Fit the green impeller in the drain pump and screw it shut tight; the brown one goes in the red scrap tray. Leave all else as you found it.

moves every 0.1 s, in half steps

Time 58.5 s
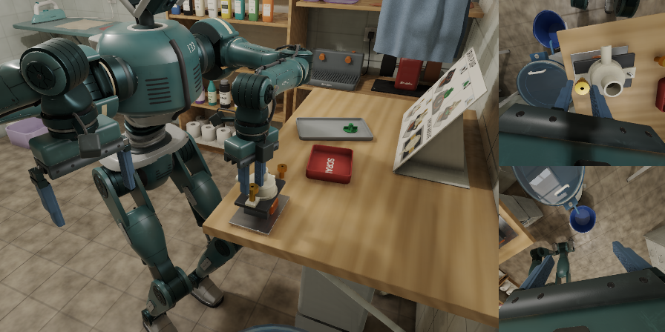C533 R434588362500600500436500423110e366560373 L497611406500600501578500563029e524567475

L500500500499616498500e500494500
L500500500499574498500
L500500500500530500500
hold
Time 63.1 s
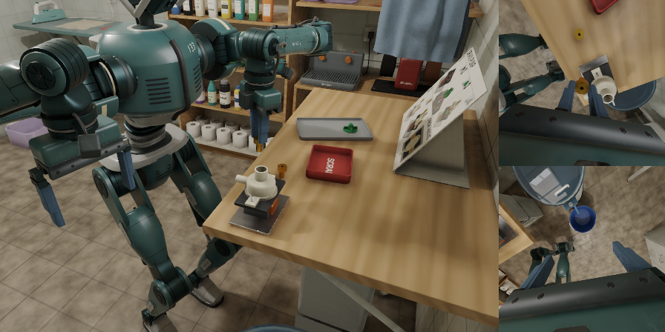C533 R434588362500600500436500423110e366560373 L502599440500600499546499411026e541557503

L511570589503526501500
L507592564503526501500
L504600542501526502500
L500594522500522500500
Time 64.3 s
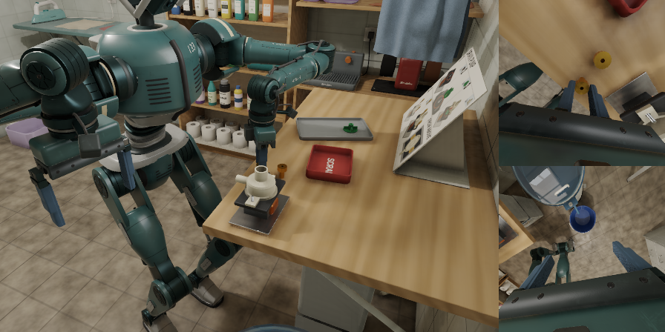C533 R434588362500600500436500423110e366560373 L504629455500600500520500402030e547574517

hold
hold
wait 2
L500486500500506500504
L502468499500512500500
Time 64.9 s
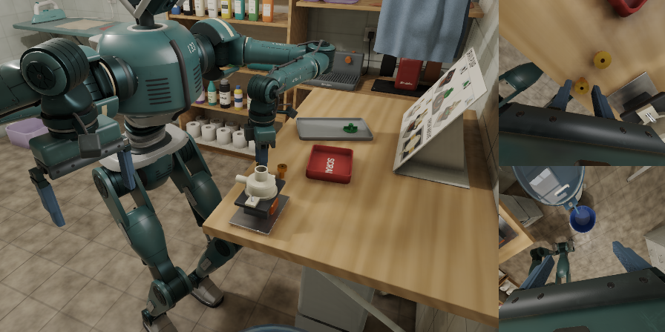C533 R434588362500600500436500423110e366560373 L504628456500600500519500402041e547573517

L500444496500520500500
L499426487500526500500e496456486
L499416472500530500500e494452476
L501416454500530500500e488454460
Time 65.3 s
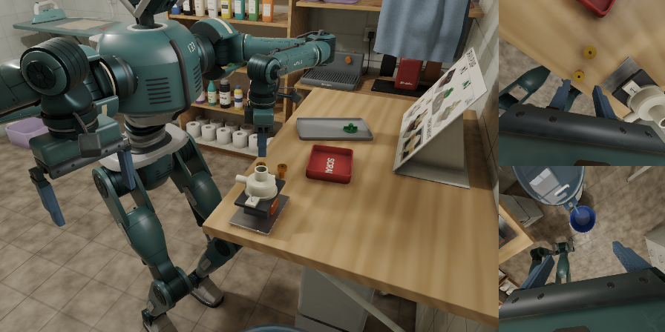C533 R434588362500600500436500423110e366560373 L504614453500600500502500400043e546566514

L498434432500530500500
L496456413499530498500
L494476403499530498500
L495486400500530500500
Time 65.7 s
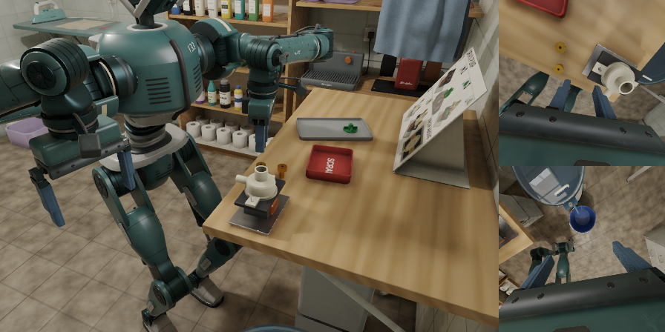C533 R434588362500600500436500423110e366560373 L503603436500600500480500402043e541560500

L498490406500530500500
L498492416497530499500
L498496438497520499500
L499498461
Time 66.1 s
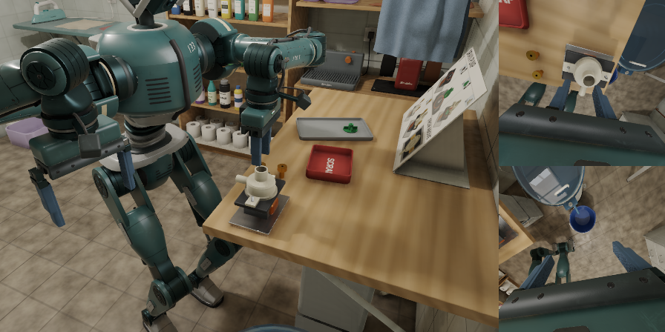C533 R434588362500600500436500423110e366560373 L502602420499600501462500408043e533560486

L500502480499502498500
L501506493
hold
L501506502
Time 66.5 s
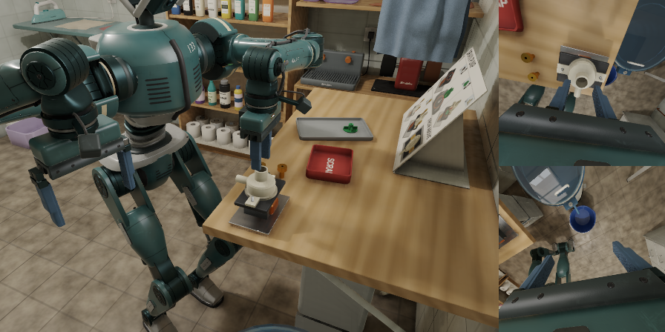C533 R434588362500600500436500423110e366560373 L502602417500600501461501408043e532560484

hold
L500502500
hold
hold
L503508501498500501503
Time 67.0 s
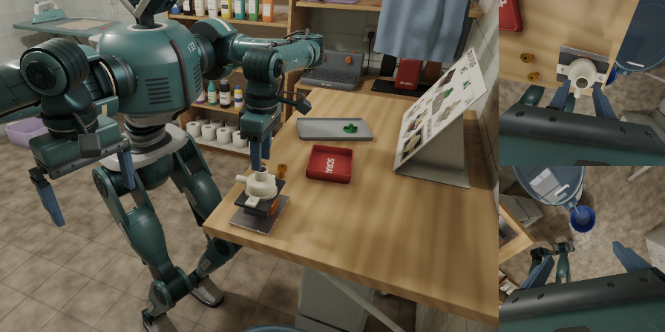C533 R434588362500600500436500423110e366560373 L502603417500600500461500408043e532560485

L503520501
L503530501500500500496
L500534500e503512503
L500528500e503510503
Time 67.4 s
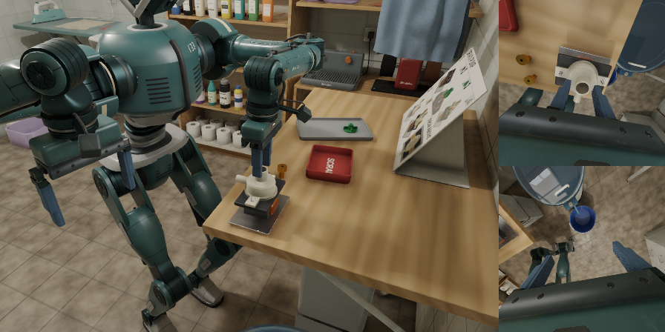C533 R434588362500600500436500423110e365560373 L503608417500600500461500408040e533563485

L500516500e500502500
L500508500e501502502
L500504500
L500502500
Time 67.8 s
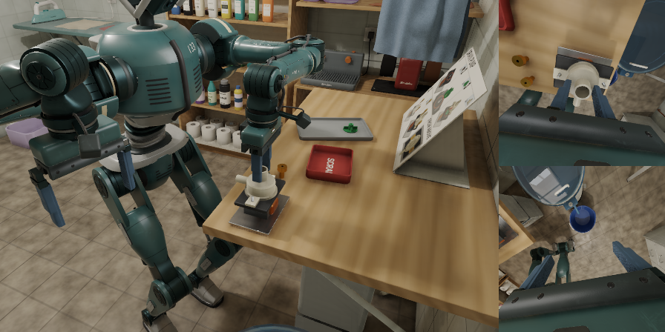C533 R434588362500600500436500423110e366560373 L503611417500600500461500408040e533563485

hold
hold
L500500500500500500479
hold
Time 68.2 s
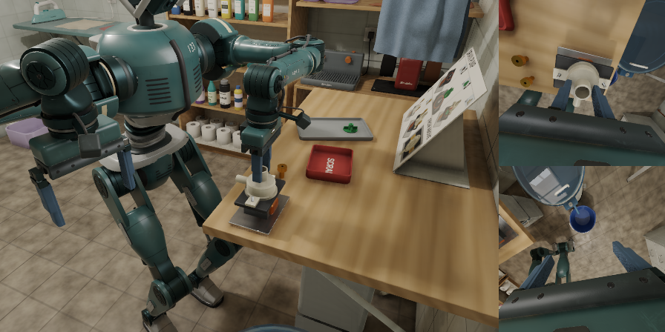C533 R434588362500600500436500423110e366560373 L503611417500600500461500408034e533563485

hold
hold
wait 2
L500484500
L500468500
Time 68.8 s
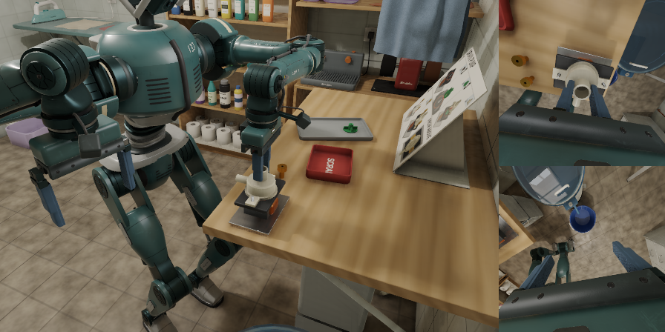C533 R434588362500600500436500423110e366560373 L503610417500600500461500408029e533563485

L501450502
L504440509
L513434531
L522442558
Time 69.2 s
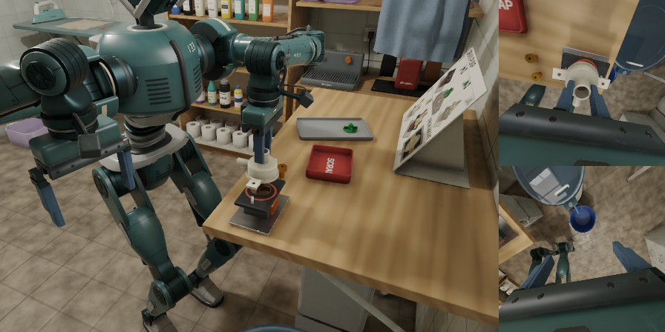C533 R434588362500600500436500423110e366560373 L504598420500600500461500408029e533558487

L529474581
L534510592e546508585
L535530596
L536536598
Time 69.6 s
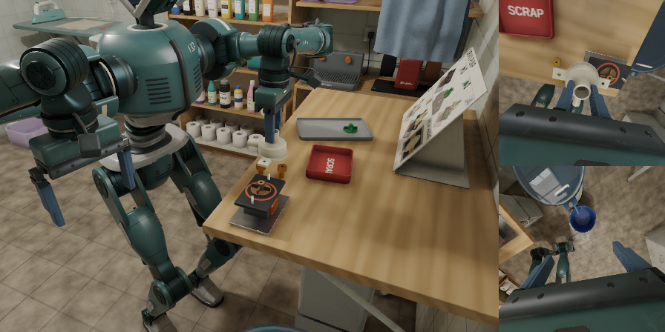C533 R434588362500600500436500423110e366560373 L510597438501600499461499408029e542558504

L536536598501500502500
L535538596
L535536596
L535536596503500501500
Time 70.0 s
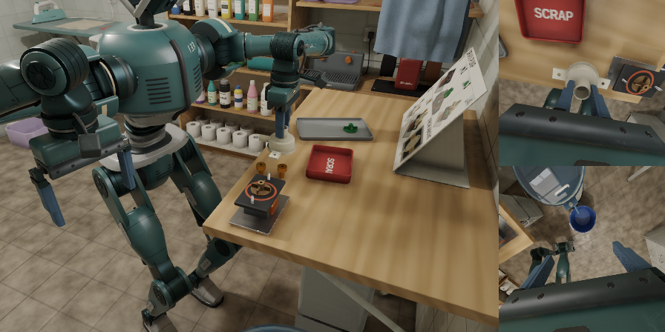C533 R434588362500600500436500423110e366560373 L518605458500600499461499408029e548564525

L535536596
L535540594
L532550586e484518606
L528560573
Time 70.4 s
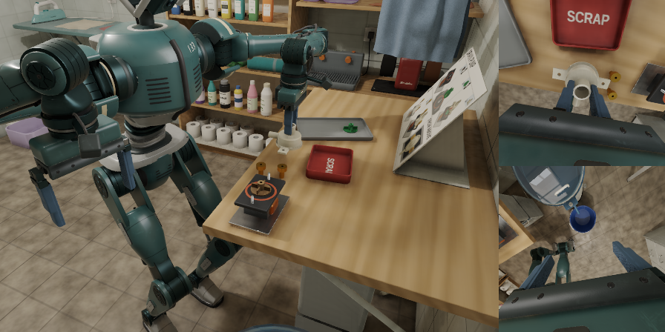C533 R434588362500600500436500423110e366560373 L525614477500600500461500408029e546569548

L518564549
L508558525
L504542509500500500500
L501524502
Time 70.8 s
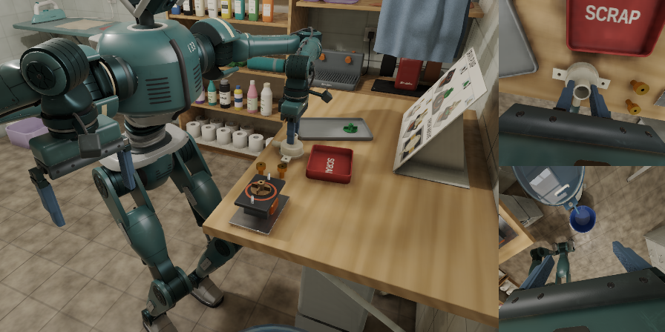C533 R434588362500600500436500423110e365560373 L528625484500600500461500408029e544573557

L500510500
hold
L500502500
hold
L500502500500500500514
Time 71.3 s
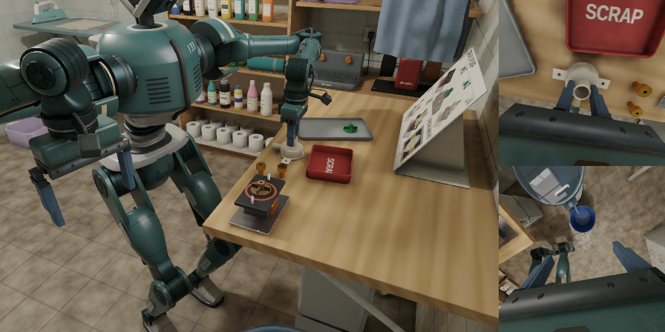C533 R434588362500600500436500423110e365560373 L528626484500600500461500408029e543574557

L500502500501500502513
hold
hold
hold
hold
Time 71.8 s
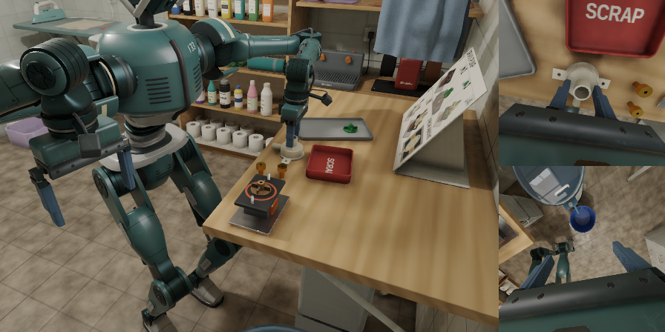C533 R434588362500600500436500423110e366560373 L528627484500600500461500408042e544574557

L500484500
L500464500499500498486
L498442496
L497430488500500500500
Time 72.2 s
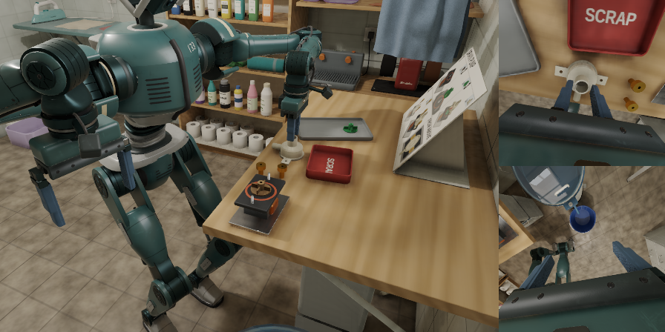C533 R434588362500600500436500423110e366560373 L528620484500600500461500408029e544572557

L488426462
L478432436e520464418
L466456412
L461484401
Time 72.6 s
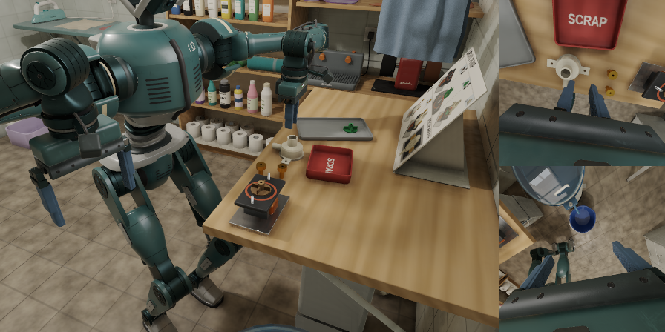C533 R434588362500600500436500423110e366560373 L523607472500600500461500408028e547565542

L460500393
L459504391
L459504391
L460504393
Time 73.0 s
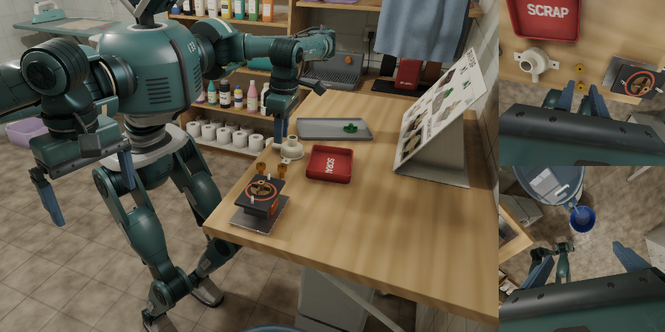C533 R434588362500600500436500423110e366560373 L515607450499600500461500408028e546565516

L460504393
L460506393e462492399
L462506397e457492407
L468504407e455494419
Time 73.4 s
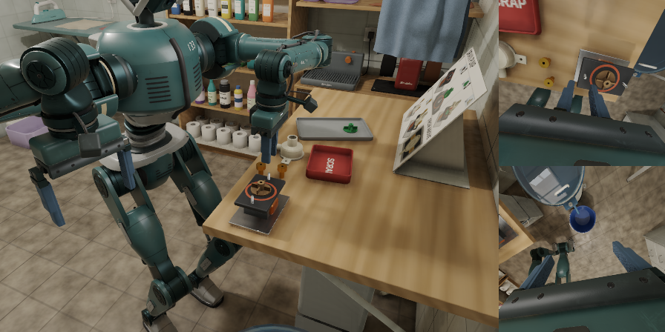C533 R434588362500600500436500423110e365559373 L506607428499600501461500408028e539563494

L476504432497500499500
L485500454
L495502478
L499506492
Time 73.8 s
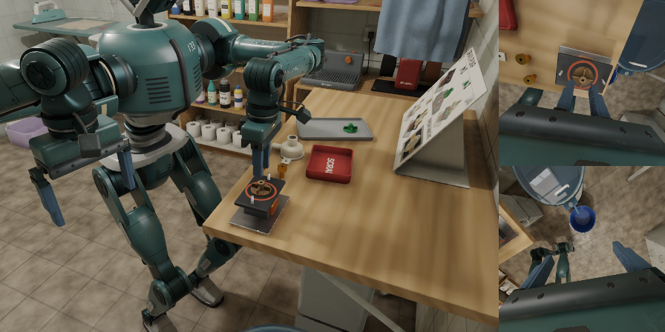C533 R434588362500600500436500423110e365559373 L502608417499600500461500408028e533563485

hold
L501506502
hold
hold
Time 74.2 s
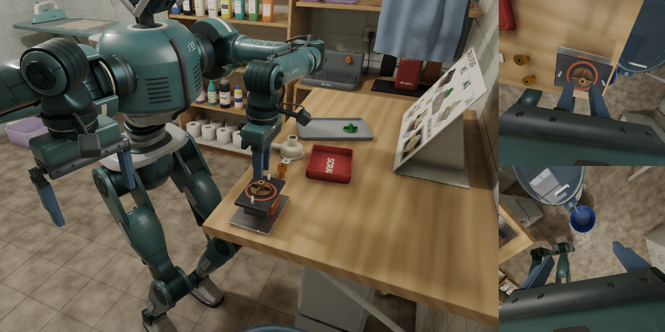C533 R434588362500600500436500423110e365559373 L503609417500600500461499408028e533564485

hold
L500508500502500499503
L501518502
L501528502500500500495
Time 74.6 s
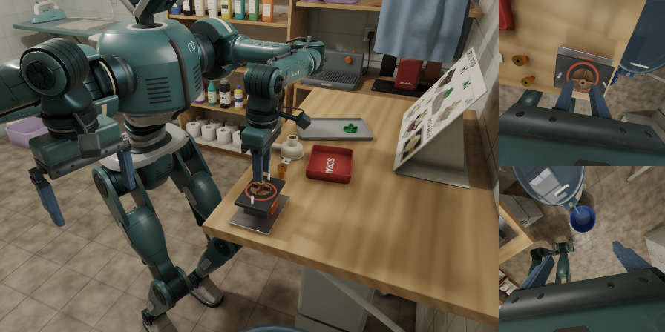C533 R434588362500600500436500423110e365559373 L503612418500600500461500408031e533564485

L500532500
L500528500
L500518500
L500508500
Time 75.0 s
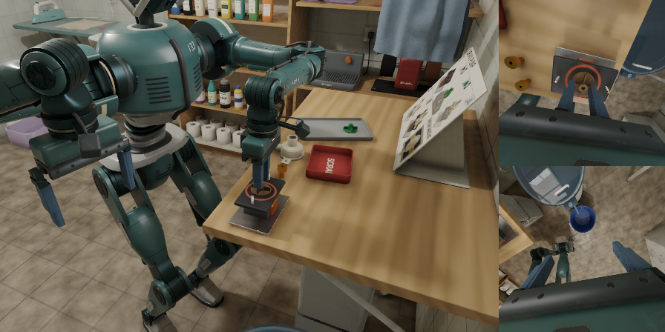C533 R434588362500600500436500423110e365559373 L503616418500600500461500408026e533567486

hold
hold
L500500500500500500482
hold
hold
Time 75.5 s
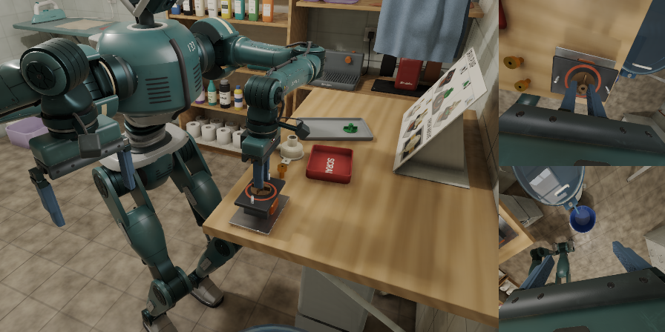C533 R434588362500600500436500423110e365559373 L503617417500600499461499408016e533568486

hold
hold
hold
L503484501
L503466503
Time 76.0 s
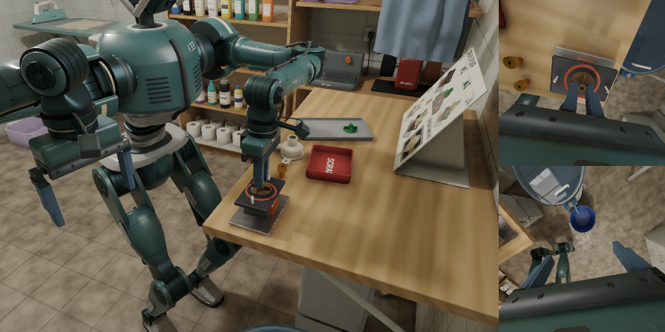C533 R434588362500600500436500423110e365559373 L503616417499600500461499408015e533567486

L507440506
L514430514
L535440533e518464534
L558464556502500499500
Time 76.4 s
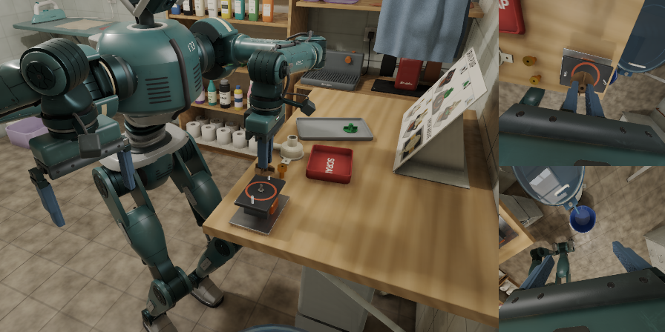C533 R434588362500600500436500423110e365560373 L506603421500600500461500408015e535561489

L575496571
L578524574
L578540574
L576542573
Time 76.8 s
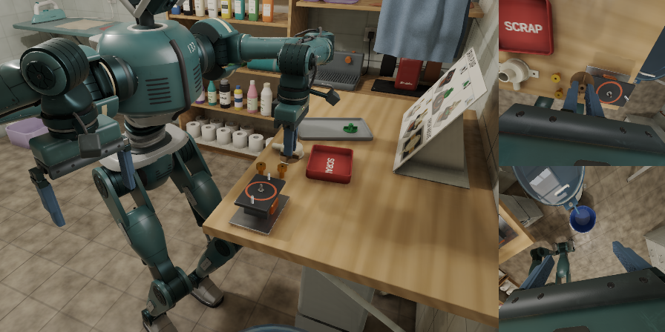C533 R434588362500600500436500423110e366560373 L522606436500600500461500408015e544564506

L576540574
L576540574e519516592
L578540574500500500500
L577538572
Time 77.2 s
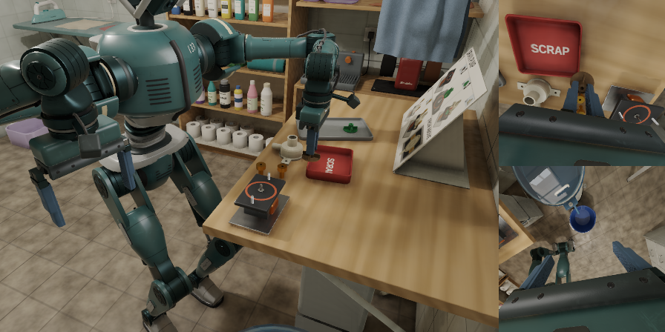C533 R434588362500600500436500423110e366560373 L538614451500600500461500408015e548568525

L571538568
L565534562
L550526547
L532516530
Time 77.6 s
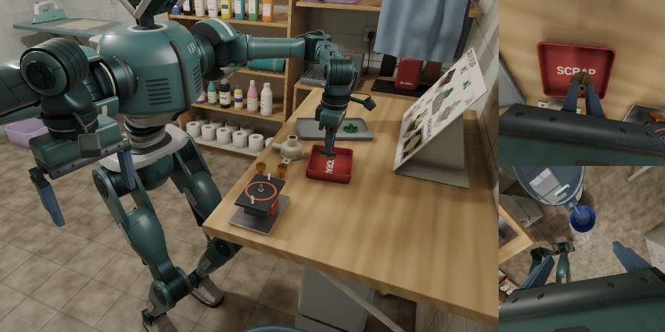C533 R434588362500600500436500423110e366560373 L551622464500600500461500408015e548572538

L514506514
L506502504
hold
hold
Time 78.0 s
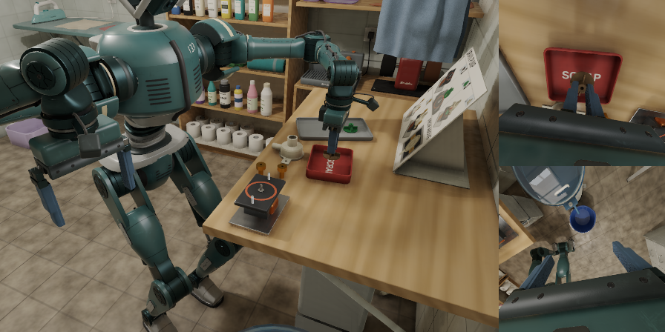C533 R434588362500600500436500423110e366560373 L553623466500600500461500408015e548572540

L499510498
L497522499
L498534501
L500540500498500501500
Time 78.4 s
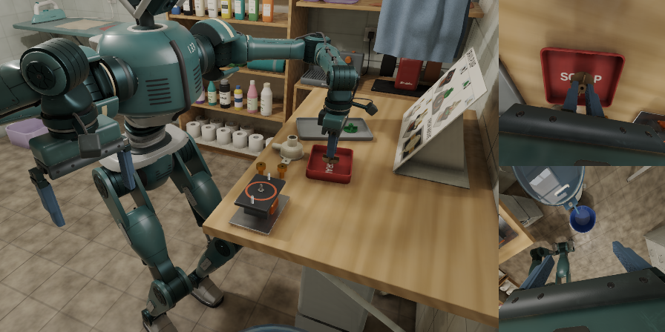C533 R434588362500600500436500423110e366560373 L553626466500600500461500408015e548574540

L500534500
L500522500
L500510500
hold
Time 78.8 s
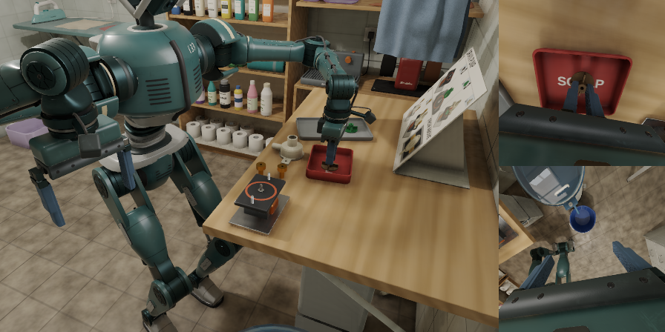C533 R434588362500600500436500423110e366560373 L553631466500600500461500408015e547576540

hold
hold
L500502500500500500515
L500502500500500500513
hold
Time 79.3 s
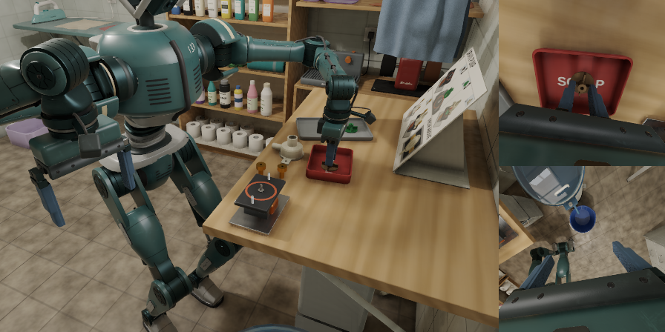C533 R434588362500600500436500423110e366560373 L553632466500600500461500408028e547576540

hold
hold
hold
L501484502e501484502
L503468507e500478506
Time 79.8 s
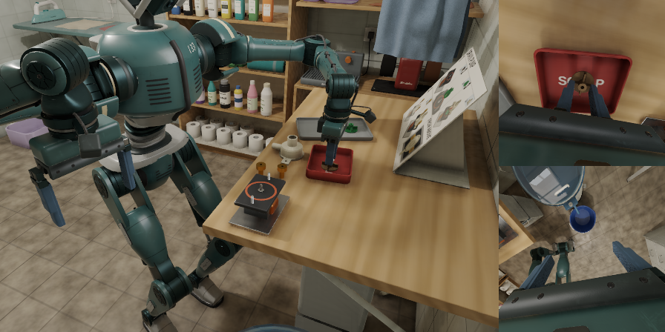C533 R434588362500600500436500423110e366560373 L553630466500600500461500408028e547575540

L515460531
L528466558
L542478580
L546490591
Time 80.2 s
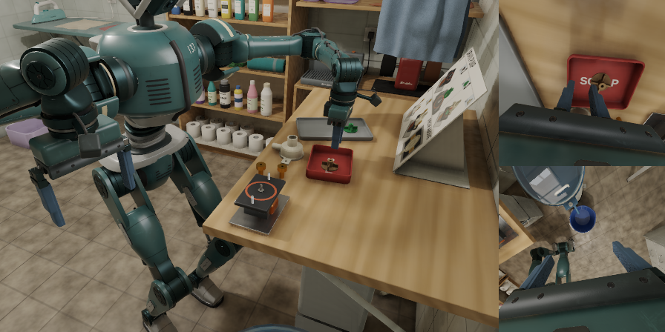C533 R434588362500600500436500423110e366560373 L559624479500600499461499408028e546572550

L548498595
L547498593
L548498595
L548498595
